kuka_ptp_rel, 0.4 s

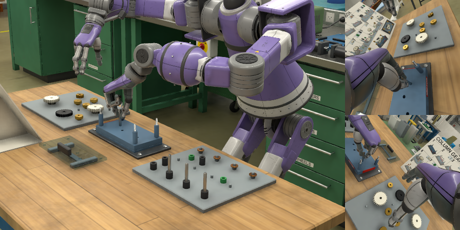R joints 107 79 -68 121 83 -66 18, 475 -268 162, 0 0 -100, 90 43 0, 96, tips 15 -12 123, 24 105 124, 6 106 125, -10 40 66. L joints 106 28 -82 101 71 -58 15, 509 -51 69, 0 0 -100, -50 86 0, 0, tips 15 -36 125, 17 -54 126, 6 -44 63, -10 -42 56. Torso joints 405. Base. Camera 1408 1311 662, -59 -73 -34, -78 63 1

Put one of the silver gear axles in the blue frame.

L: PTP_REL {A1 -0.52, A2 -0.05, A3 -0.23, A4 -0.10, A5 -0.56, A6 0.39, A7 0.03}
L: GRIP(0.5)
